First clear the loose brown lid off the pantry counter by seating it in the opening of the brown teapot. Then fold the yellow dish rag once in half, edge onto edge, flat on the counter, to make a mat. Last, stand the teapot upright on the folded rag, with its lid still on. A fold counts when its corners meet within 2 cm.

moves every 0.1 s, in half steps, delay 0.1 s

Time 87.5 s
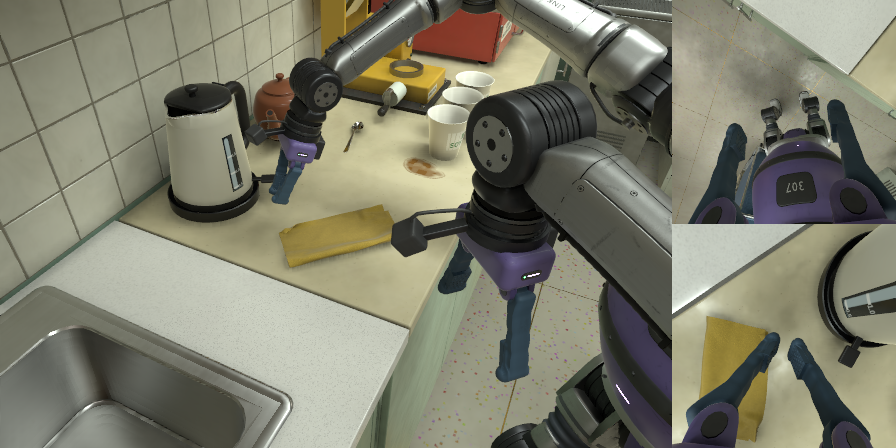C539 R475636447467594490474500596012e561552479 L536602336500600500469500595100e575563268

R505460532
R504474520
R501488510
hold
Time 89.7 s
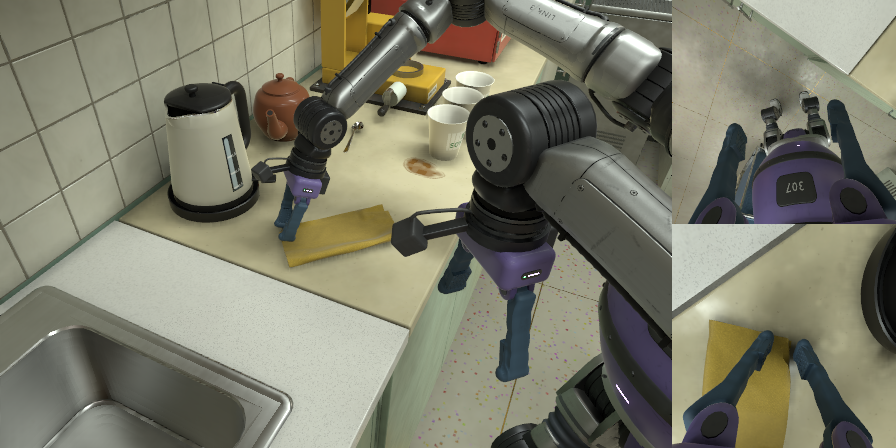C539 R477653437468594487474505596011e554556473 L536602336500600500469500595100e575563268

hold
hold
Re499494496
R501494504502500501500
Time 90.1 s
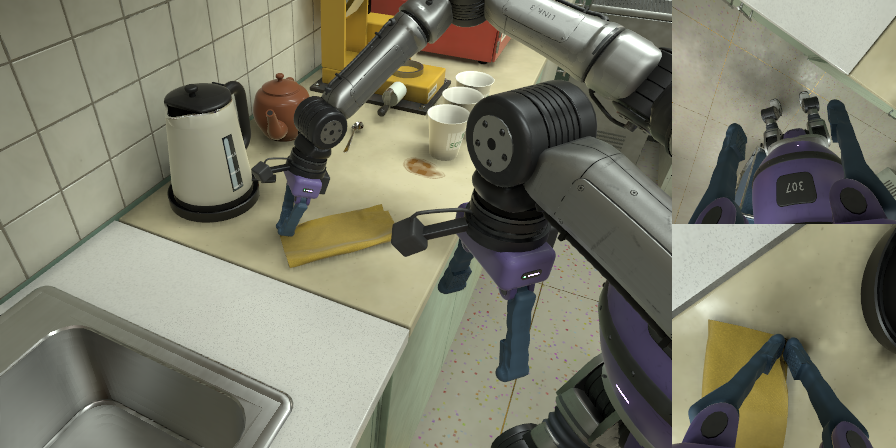C539 R477653437468594487474505596001e554556473 L536602336500600500469500595100e575563268

R500488508507502502500
R503496510507502502500
R503506510506500500500
hold
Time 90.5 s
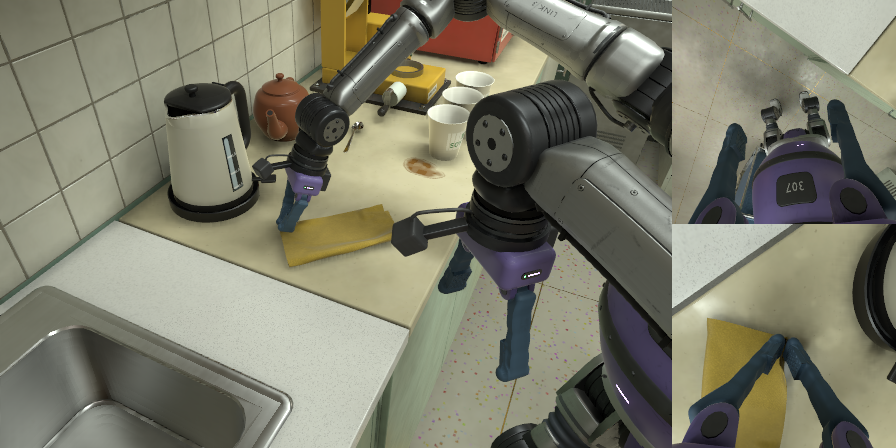C539 R477652439467594490475501597001e554554472 L536602336500600500469500595100e575563268

R501504502
hold
hold
hold
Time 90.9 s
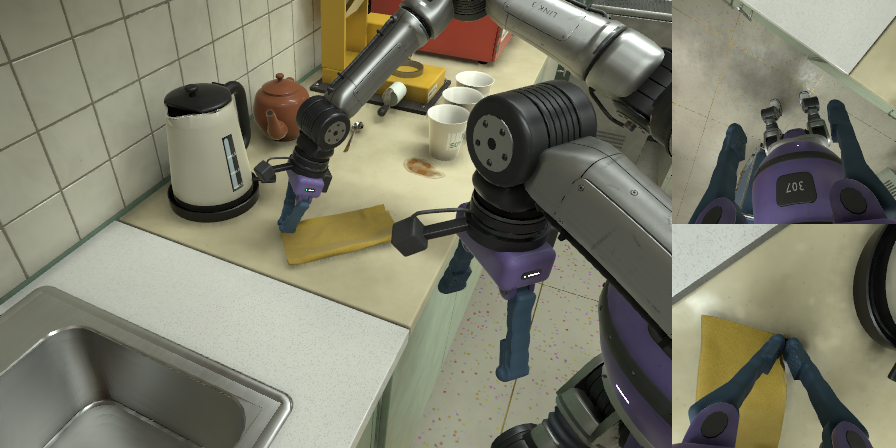C539 R477653439467594491474500597001e554554472 L536602336500600500469500595100e575563268

hold
hold
hold
hold
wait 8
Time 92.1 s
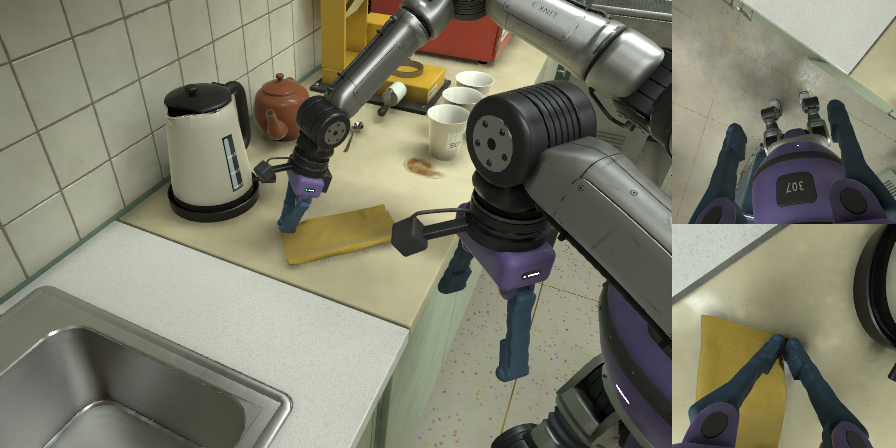C539 R477653439467594491474500597001e554554472 L536602336500600500469500595100e575563268

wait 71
R500500500500500500511
hold
hold
hold
hold
hold
hold
hold
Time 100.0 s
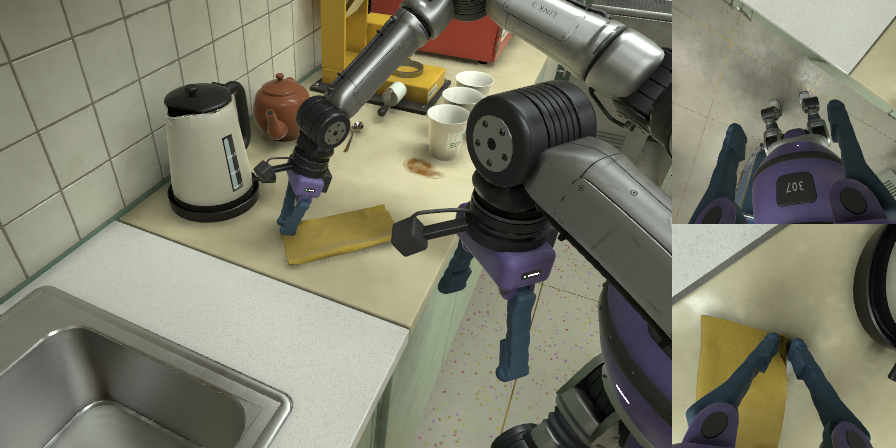C539 R477653439467594491474500597012e554554472 L536602336500600500469500595100e575563268

R498500507
R493498521
R493484527
R494458523
